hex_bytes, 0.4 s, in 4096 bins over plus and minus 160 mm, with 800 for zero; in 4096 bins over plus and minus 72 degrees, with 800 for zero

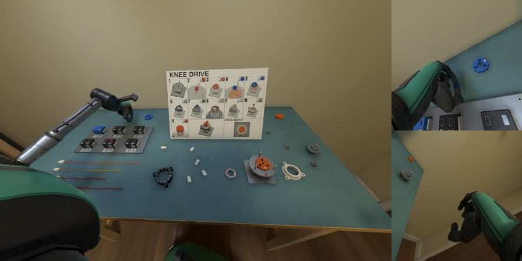R 556 318 120, 54 71 45, 8 -57 82, 22, tips 17 21 107, 17 73 108, 6 44 75, -10 40 66, -22 39 59. L -368 417 562, -1 100 4, 20 4 -98, 3, tips 18 -33 106, 18 -59 108, 7 -44 64, -10 -40 57, -21 -40 52. Base. Head 22 36. Camera 450, -3 68 74, 100 5 0

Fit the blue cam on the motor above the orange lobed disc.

800800800800800800C51800800800800800800800800800800800800800800800AE9B4966B7EB802843FE68008008008008008008007F37ED8067E37F37F77EA7ED800800800800800
